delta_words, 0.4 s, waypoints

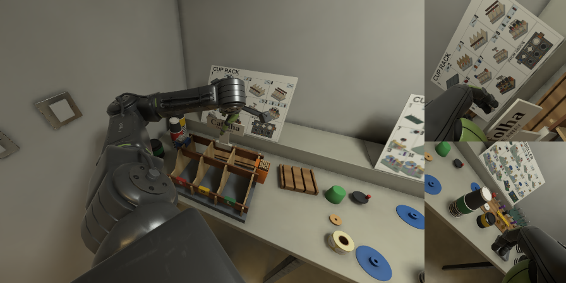R 527 304 -206, 30 94 -17, 50 0 87, 71, tips 15 4 125, 24 90 126, 6 90 126, -9 40 66, -22 39 60. L 57 361 495, -24 95 20, -42 8 -90, 77, tips 15 -1 124, 24 -93 125, 6 -92 126, -10 -40 64, -21 -39 59. Base. Head 55 42. Camera 615, 0 67 74, 100 0 0

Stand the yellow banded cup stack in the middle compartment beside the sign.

R right 0 open 1t499499500m500500500l501500500 L up 6 near 1 open 1t500500500i500500500m500499500r500500501l500500501 B500500500
